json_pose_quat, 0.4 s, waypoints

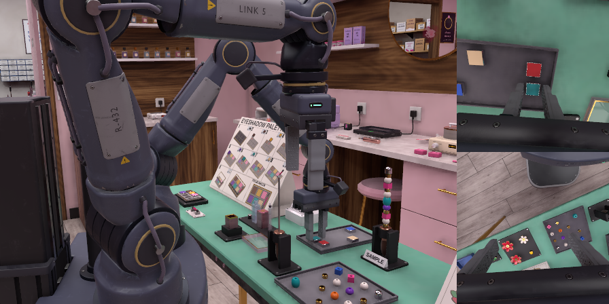R 323 -206 293, 0 0 -100, 0 100 0, 110. L 476 181 25, 0 0 -100, -95 -30 0, 28. Base. Camera 134 -828 451, 12 97 -19, 99 -12 -2
{"right": {"position": [0.323, -0.206, 0.293], "rotation": [0.001, 0.000, -1.000, 0.000], "gripper": 0.110}, "left": {"position": [0.476, 0.181, 0.025], "rotation": [0.001, 0.806, -0.592, -0.001], "gripper": 0.028}, "base": [0.000, 0.000, 0.000]}

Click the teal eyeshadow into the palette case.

{"right": {"rotation": [0.000, 0.000, -1.000, 0.001]}, "left": {"position": [0.477, 0.181, 0.022], "gripper": 0.016}}
